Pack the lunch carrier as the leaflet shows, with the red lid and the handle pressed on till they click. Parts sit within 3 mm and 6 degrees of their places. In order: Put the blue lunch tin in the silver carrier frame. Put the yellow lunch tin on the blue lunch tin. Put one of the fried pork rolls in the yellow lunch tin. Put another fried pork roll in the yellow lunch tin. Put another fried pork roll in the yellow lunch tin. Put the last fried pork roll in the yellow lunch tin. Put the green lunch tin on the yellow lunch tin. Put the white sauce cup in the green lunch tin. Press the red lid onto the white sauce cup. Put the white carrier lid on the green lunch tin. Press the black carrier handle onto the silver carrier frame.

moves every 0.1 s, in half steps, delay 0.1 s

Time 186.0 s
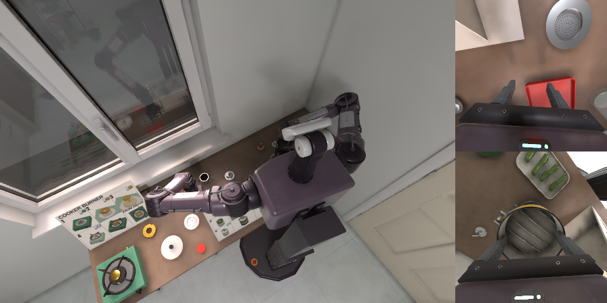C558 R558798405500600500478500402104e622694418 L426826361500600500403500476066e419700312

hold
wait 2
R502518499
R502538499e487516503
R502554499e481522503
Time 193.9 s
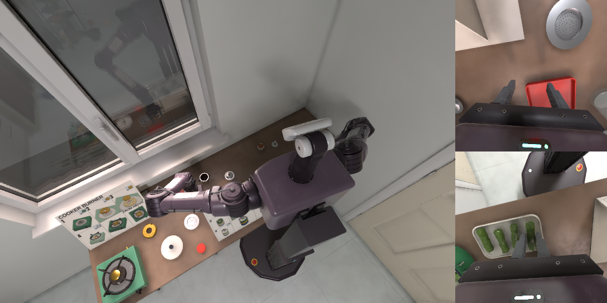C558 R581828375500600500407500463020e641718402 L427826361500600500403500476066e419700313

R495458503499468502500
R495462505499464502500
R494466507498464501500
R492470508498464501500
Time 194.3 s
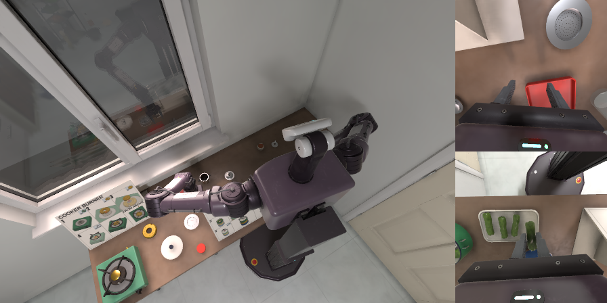C558 R580819376498600499418498442020e643712403 L427826361500600500403500476066e419700313

R492470508499464502500
R492472508499464502500
R491474510498464499500e487484517
R491474510498464499500e481484518
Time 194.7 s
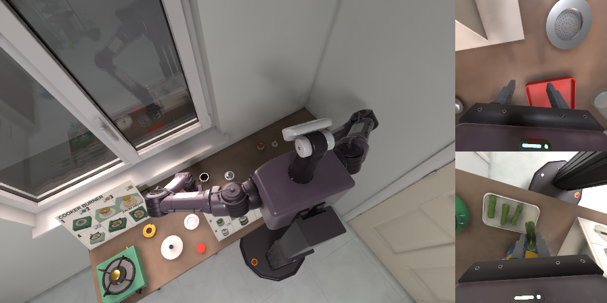C558 R577812378497600498437496422020e642709405 L427826361500600500403500476066e419700313

R491476512498464501500e488480515
R491478512498466501500
R491478512498466501500
R490480514498464501500
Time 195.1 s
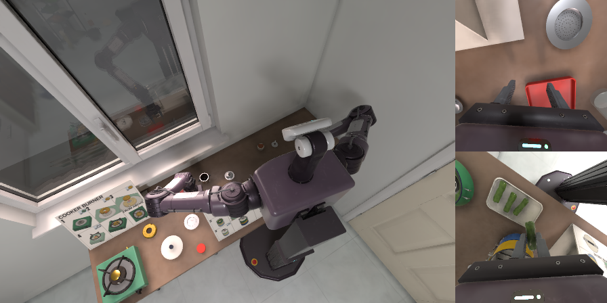C558 R575807380498600495461495408020e639705408 L427826361500600500403500476066e419700313

R489482516498464499500
R489482518498464499500
R489484518498464501500
R488486520498466501500
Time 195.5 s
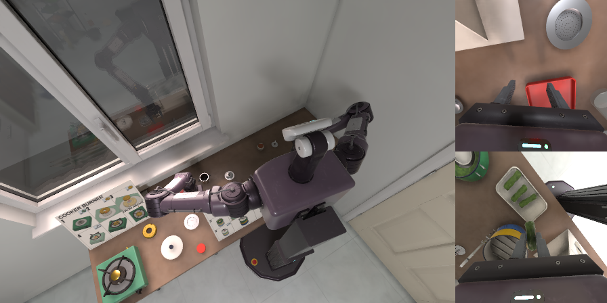C558 R572803384499600493488493401020e636702411 L427826361500600500403500476066e419700312

R490488520498464499500e479486515
R487492524500464500500e477486516
R487496525498464499500e473488515
R484500527498464499500e471492515
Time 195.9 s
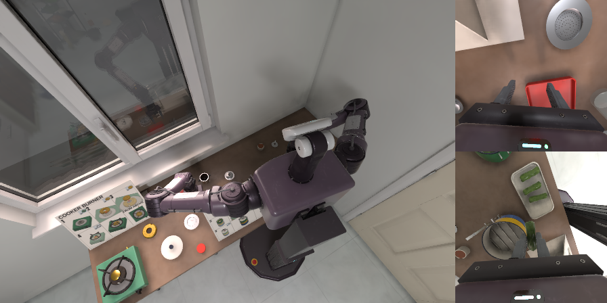C558 R569800389501600491515491402020e632699414 L427826361500600500403500476066e419700312

R482506526498466499500e469498514
R482514528498468499500e467502514
R482520526498472499500e465502513
R487520519500478500500
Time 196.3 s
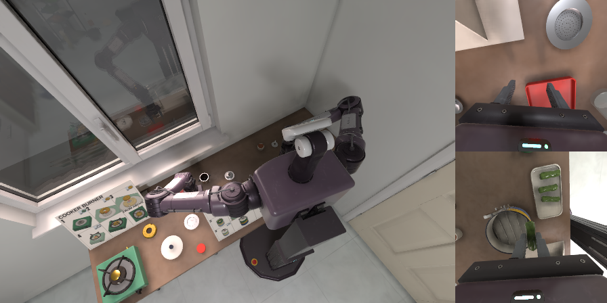C558 R565802395505599490541489409020e625698417 L427826361500600500403500476066e419700312

R491516512500486500500
R496508505500492500500
hold
hold
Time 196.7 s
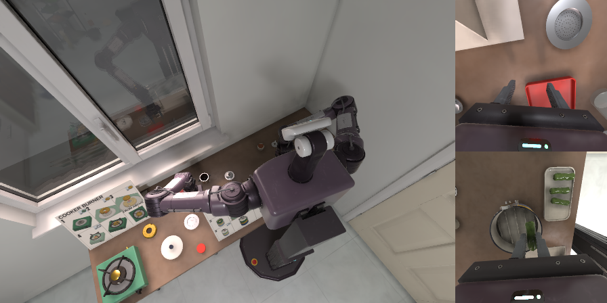C558 R562805399506599490552488415020e621699418 L426826361500600500403500476066e419700312

hold
hold
R502514499
R505530497
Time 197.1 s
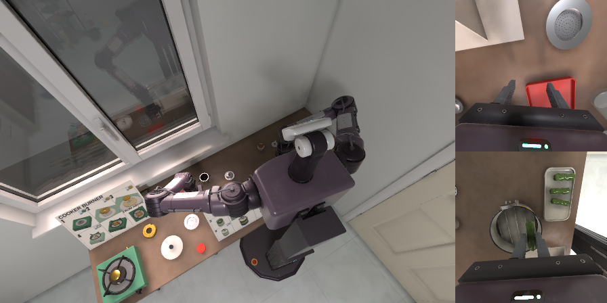C558 R562806399506599490552489415020e621699418 L426826361500600500403500476066e419700312

R505540495
R506542493
R504542493
R504538495
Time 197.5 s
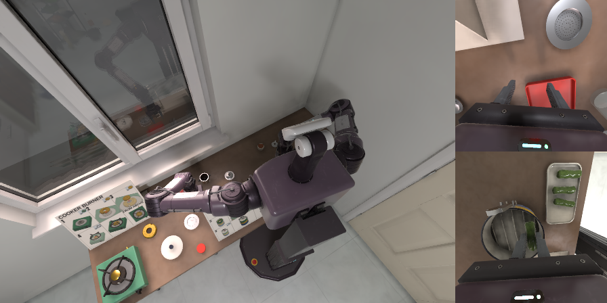C558 R563815398506599490552488415020e619704418 L426826361500600500403500476066e419700312

R503530497
R505520497499500502505
R504510499
R502504499
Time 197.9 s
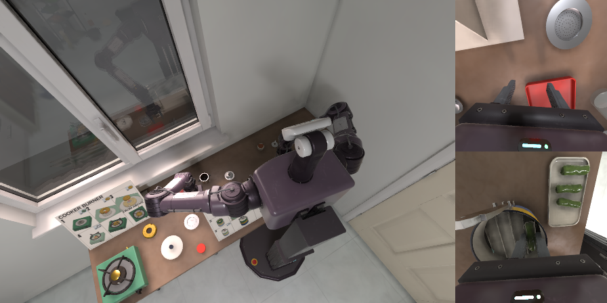C558 R563821397506599490552488415020e618708417 L426826361500600500403500476066e419700312

hold
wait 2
R502500501
hold
hold
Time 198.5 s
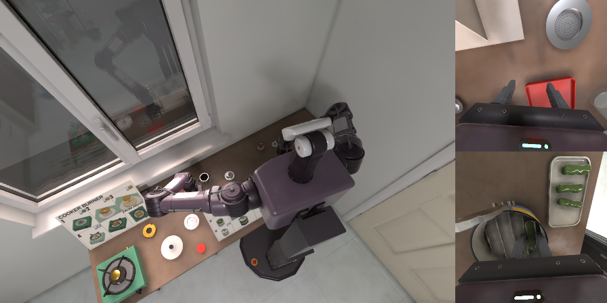C558 R563821398506599490552488415025e618708417 L426826361500600500403500476066e419700312

hold
R500480500
R499460502e505476505
R499444504e502466507
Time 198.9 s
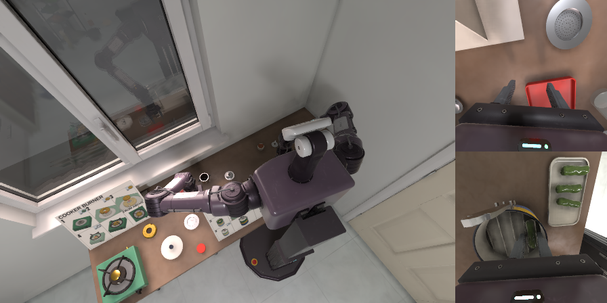C558 R563818398505599490552488415025e618708417 L426826361500600500403500476066e419700312

R501438504500498500500
R503444503502488501500
R511456499502476501500
R518468496502470501500
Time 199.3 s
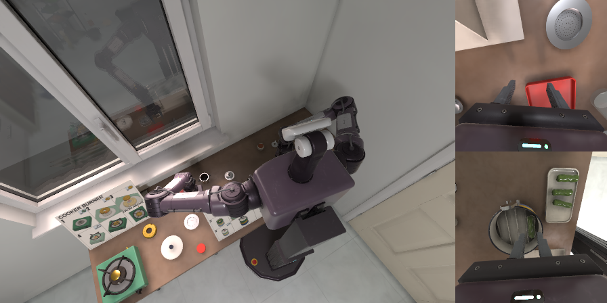C558 R563806399506599491557490419025e621700418 L426826361500600500403500476066e419700312

R520478495502466501500
R526486495501464502500
R531492494501464502500
R533498492501464502500
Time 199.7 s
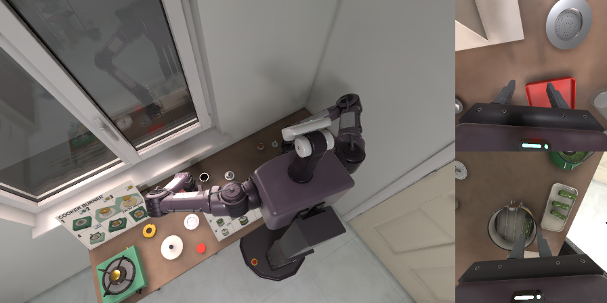C558 R567802398506600494577491436025e624696417 L426826361500600500403500476066e419700312

R536504491501464502500
R538508490501464502500
R542510489501464502505
R544514489501464502500e547512473
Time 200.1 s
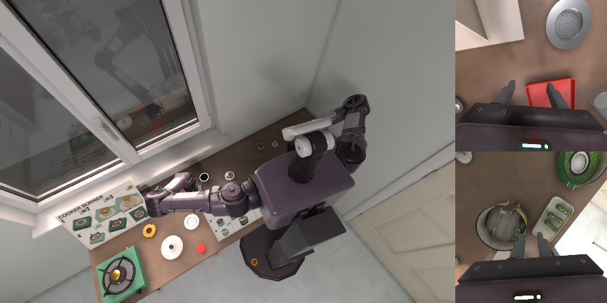C558 R575803396506600497591493460025e631695415 L426826361500600500403500476066e419700312

R549520488501464502500e557518466
R554524486501464502500e559516460
R556528484501466502500e563518451
R558532485501466504500e564518439
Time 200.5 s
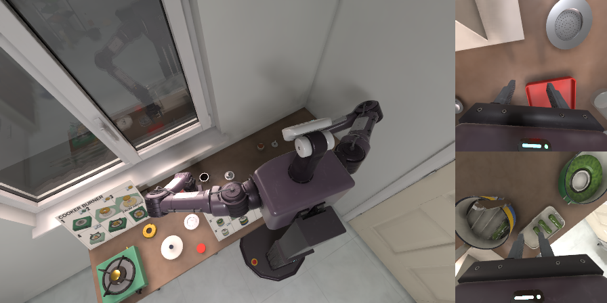C558 R586807394505600499599495486030e643698407 L427826361500600500403500476066e419700312

R561536483501464504500e560510438
R559538483501462502500e551508441
R552540483499462502500
R545538485499464504500
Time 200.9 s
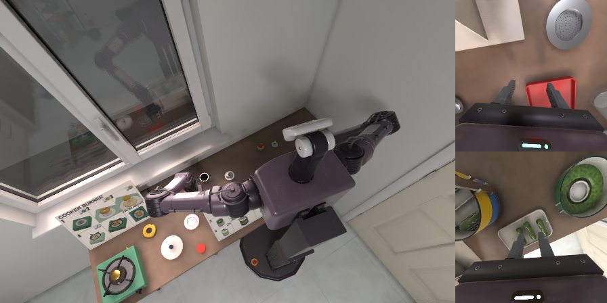C558 R598816390503600500599497514030e656700394 L427826361500600500403500476066e419700312

R537534487501464504500
R528528489501466502500e514504479
R522522489499470502500e508506486
R515516492499478502500e505504491
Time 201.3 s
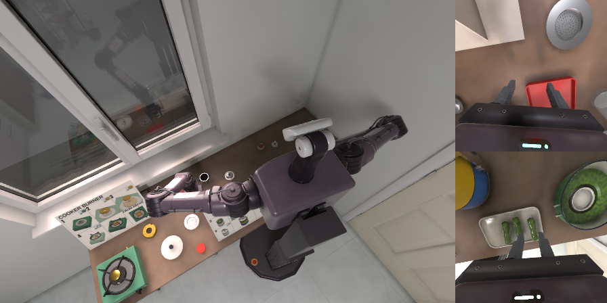C558 R606823388501600501592499539030e661701388 L427826361500600500403500476066e419700313

R508510494499486502500
hold
R502500499
hold
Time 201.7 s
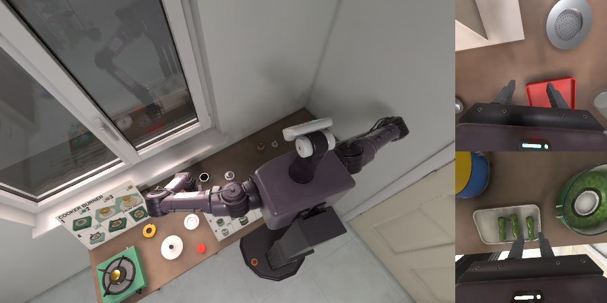C558 R607825387500600500588500547030e662701387 L427826361500600500403500476066e419700313

hold
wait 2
R500512500500498500500
R498524499
R498532499500498500500
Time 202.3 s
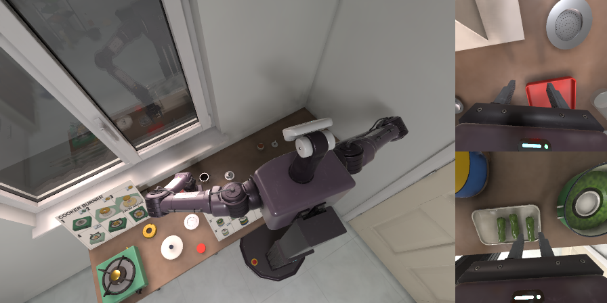C558 R607827387500600500588500548030e661702387 L427826361500600500403500476066e419700313

R500538500
R501532498
R501522498500500500497
R501512498
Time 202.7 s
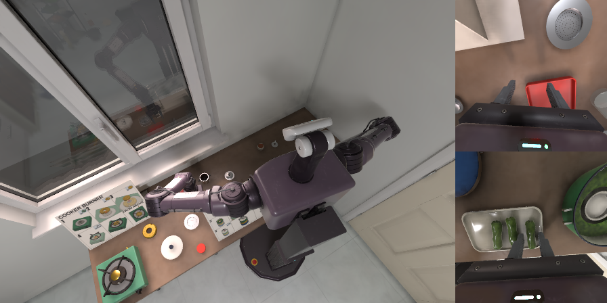C558 R607834388500600500587500549030e658706391 L427826361500600500403500476066e419700313

R502506499
hold
R501500498500500500497
hold
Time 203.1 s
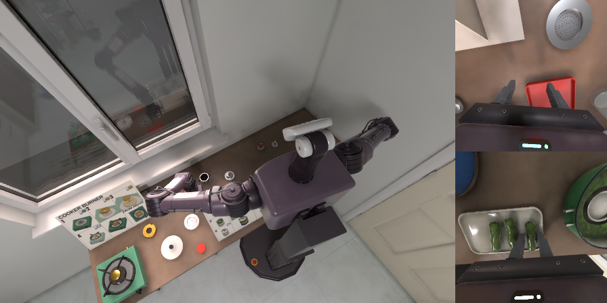C558 R607836388500600500587500548023e657707391 L427826361500600500403500476066e419700313

R501498498500500500497
hold
R501500498502500501497
hold
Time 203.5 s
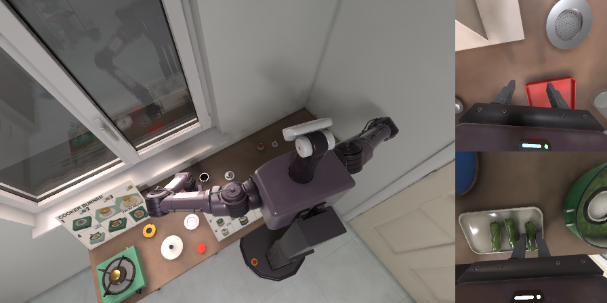C558 R607835388500600500587500548021e657707391 L427826361500600500403500476066e419700313

hold
R502480499
R501460498499502502500
R498446499499512502500
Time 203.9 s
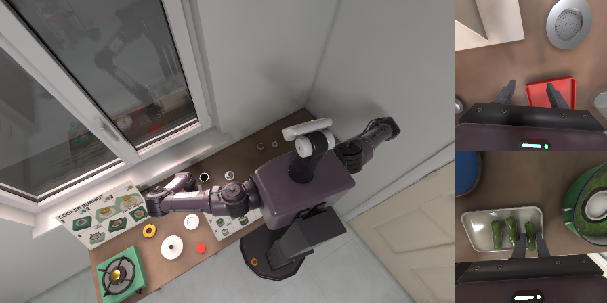C558 R607833388500600500588500548020e658706391 L427826361500600500403500476066e419700313

R494440500499522502500
R487442501498530501500
R479450502498534501500
R468458504499536502500
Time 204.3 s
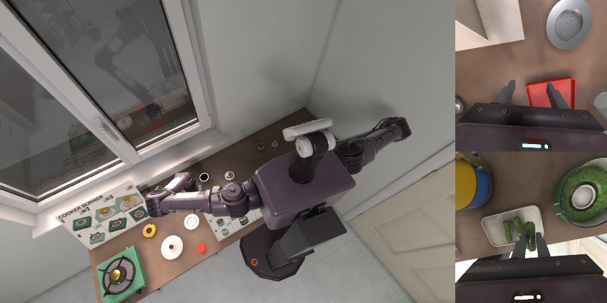C558 R605820388498600499595502531020e663700385 L427826361500600500403500476066e419700313

R462462504499536502500
R455466504499536502500
R449468505501536502500
R445470506501536502500
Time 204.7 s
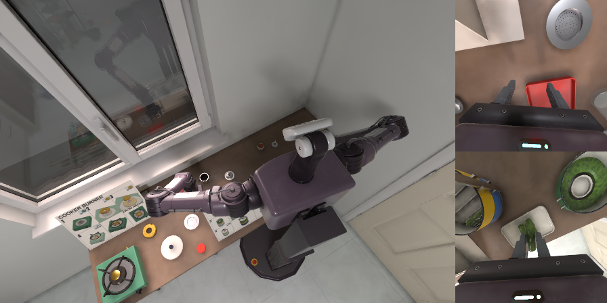C558 R595812389497600500600503504020e662700387 L427826361500600500403500476066e419700313

R442472507499536502500
R437472510499536502500
R435472511501536502500
R434472513501538502500e444514553
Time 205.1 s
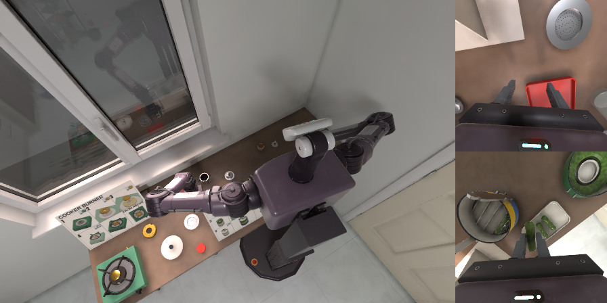C558 R582806391495600502597505477020e654703396 L427826361500600500403500476066e419700313

R436472514501538502500e442510553
R441474519501536502500e444508545
R446476523501536502500
R455482529501536502500
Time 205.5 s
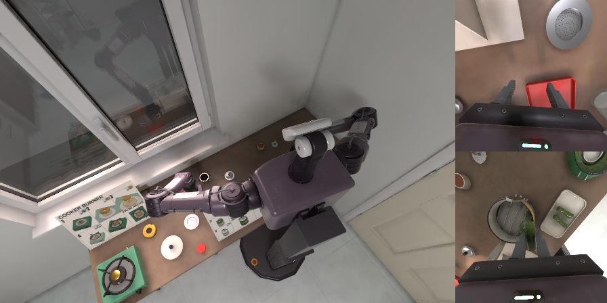C558 R568800395494600504587508451020e642706406 L427826361500600500403500476066e419700312

R461492535501536502500
R468504541501538502500
R473514545501536502500
R476524541501532502500
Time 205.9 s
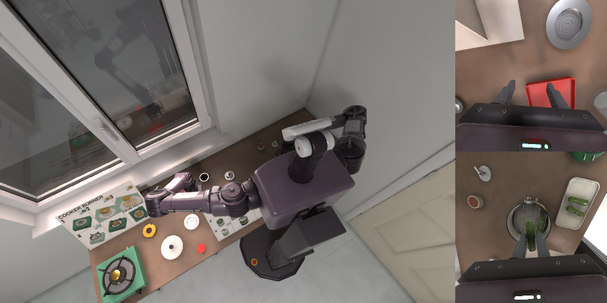C558 R559799403494600507569509428020e633708411 L426826361500600500403500476066e419700312

R477528537503530503500
R484524529502522501500
R491516518502514501500
R496508507502508501500
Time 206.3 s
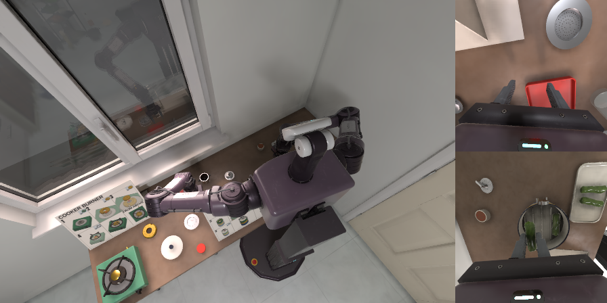C558 R554805411495599509554511417020e628711413 L426826361500600500403500476066e419700312

hold
hold
hold
hold
R500514500
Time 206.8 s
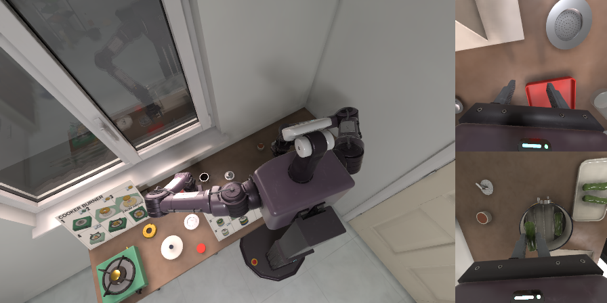C558 R554805412495599510552511415020e627712413 L427826361500600500403500476066e419700312

R499530502
R499538502
R501542504e492512500
R501542502
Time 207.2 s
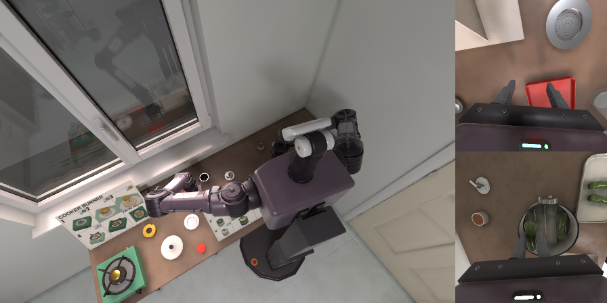C558 R553812412495599510552511415020e626715412 L426826361500600500403500476066e419700312

R499536502
R499528502
R502522501499500502505
R502512501
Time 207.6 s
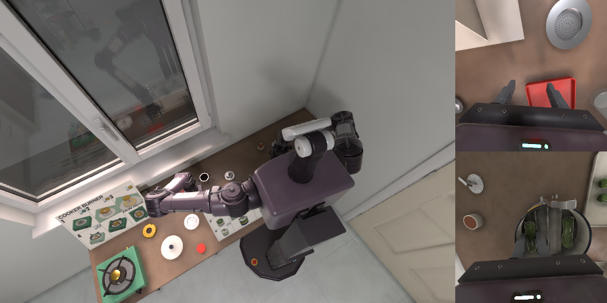C558 R552820413495599510552511415020e624718412 L426826361500600500403500476066e419700312

hold
R502500499
hold
R503498497
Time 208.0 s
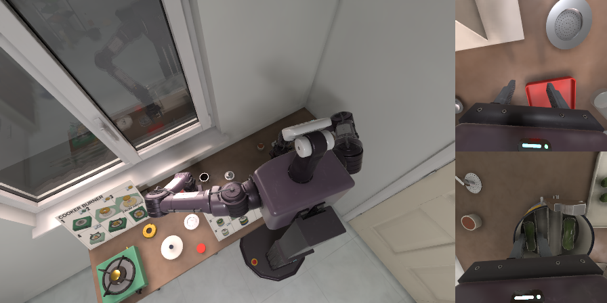C558 R553821413494599510552511415025e624718411 L427826361500600500403500476066e419700312

hold
hold
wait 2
R503482497
R505462495
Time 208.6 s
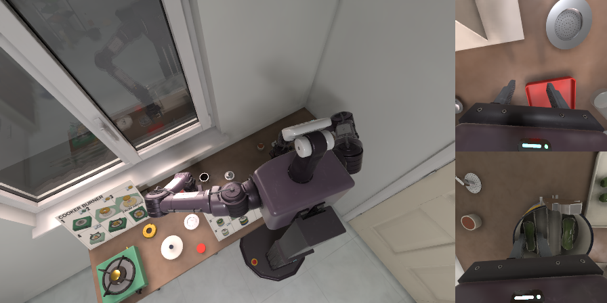C558 R553821413494599510552511415025e624718411 L426826361500600500403500476066e419700312

R506446493
R506440491
R509448488499504498500
R516462479497508497500
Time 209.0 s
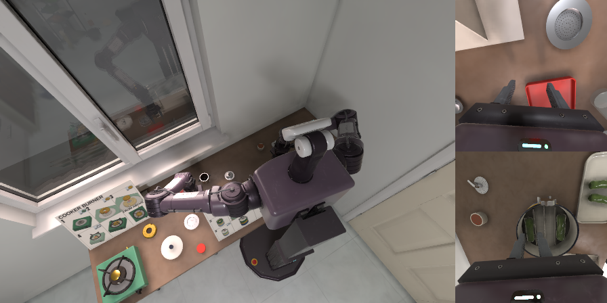C558 R553811412494599510552511415025e627714412 L427826361500600500403500476066e419700312

R531468461494512498500e519482497
R548470445494514498500
R565478431495516496500
R576490425493518496540
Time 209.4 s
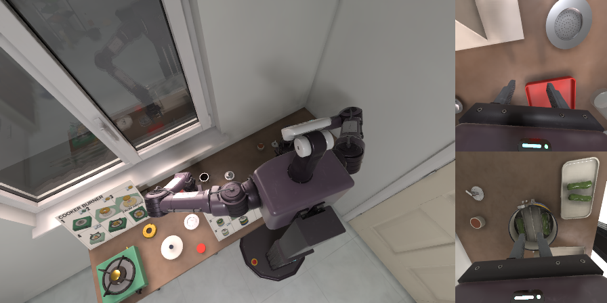C558 R560803404496600507545508411025e632711411 L426826361500600500403500476066e419700312

R582506429492516498540
R582524435492514498540
R577548446494512498540
R568564456496508499540
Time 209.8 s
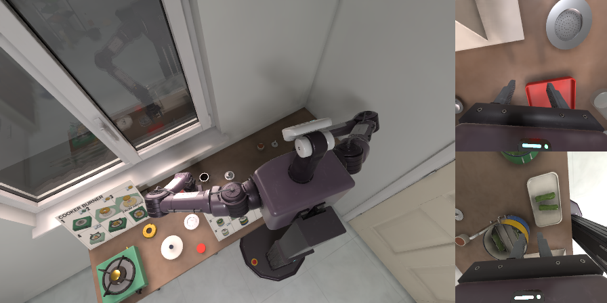C558 R577804389499600502533502406025e646709402 L427826361500600500403500476066e419700312

R555574467498504499540
R537574477500502500540e511510482
R521558483500502500540
R509538488500500500540
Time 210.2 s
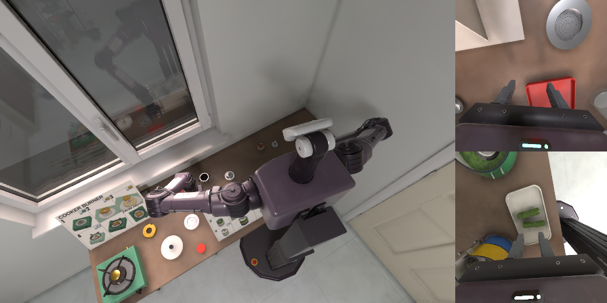C558 R589820381500600500529500404037e654711394 L427826361500600500403500476066e419700313

R504518493500500500528
R501504496
hold
hold
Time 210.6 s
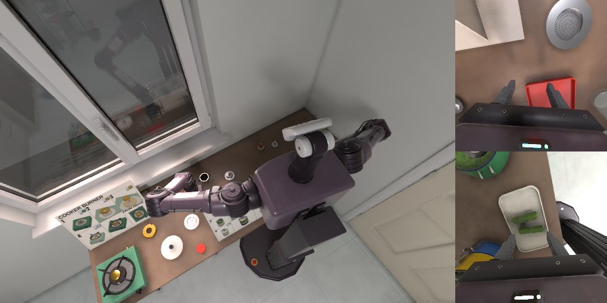C558 R590825380500600500529500404067e653712393 L427826361500600500403500476066e419700313

hold
hold
R501512498499498502500
R501524498
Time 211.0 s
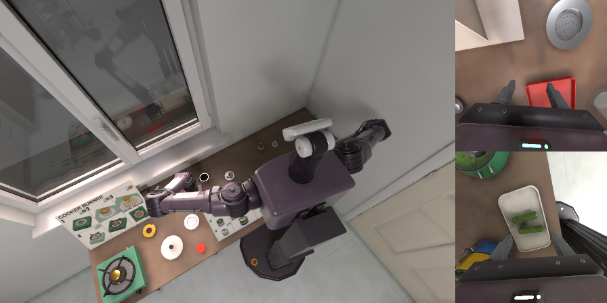C558 R590825380500600500529500404080e653712393 L427826361500600500403500476066e419700313

R501534498500498500500
R500538500502496501500
R500532500
R500522500500500500497
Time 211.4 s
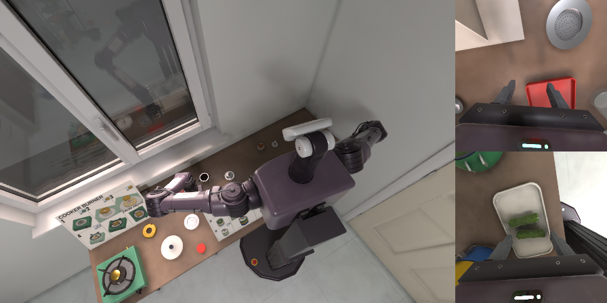C558 R590833380500600500531500405080e651716394 L427826361500600500403500476066e419700313

R501512498
R501506498
R502502499
R502500499500500500497
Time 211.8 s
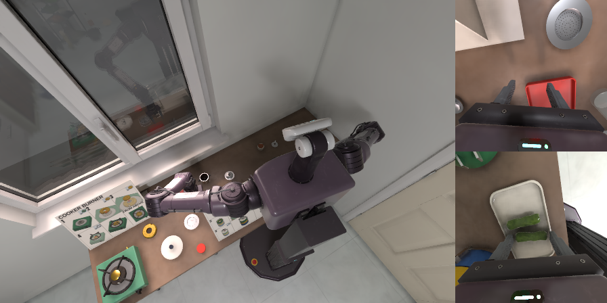C558 R590835380500600500531500405077e649718394 L427826361500600500403500476066e419700313

hold
R501500498500500500497
hold
R502498499500500500497
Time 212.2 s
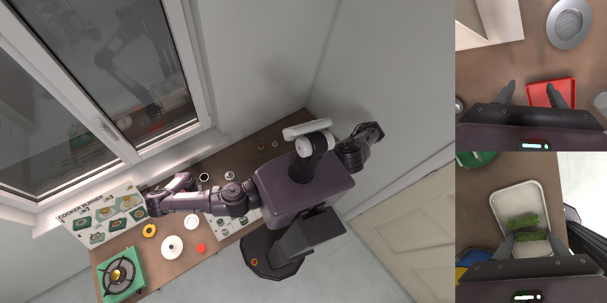C558 R590836380500600500531500405071e649718394 L427826361500600500403500476066e419700313

hold
R500500500502500501497
R501500498
hold
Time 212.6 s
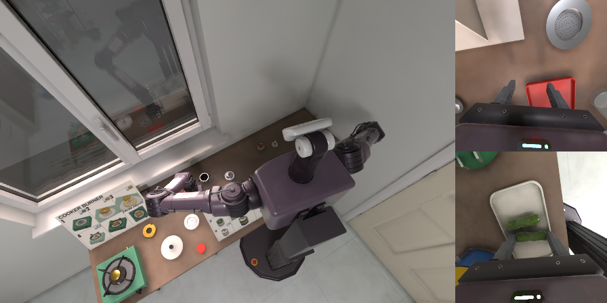C558 R590835380500600500531500405067e650718394 L427826361500600500403500476066e419700313

R502498499
R502482499
R502464501
R502458501500504500500
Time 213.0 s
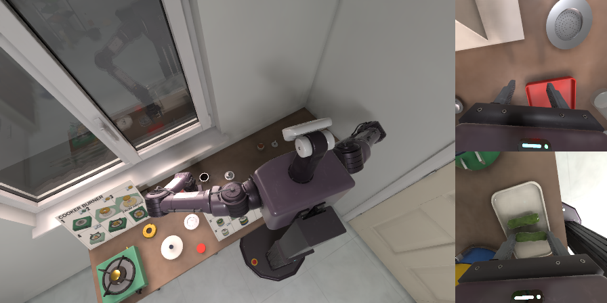C558 R590833380500600500531500405067e650717394 L427826361500600500403500476066e419700313

R500458500500510500500
R498456501500520500500
R497456503500528500500
R495456505500532500500e503484505
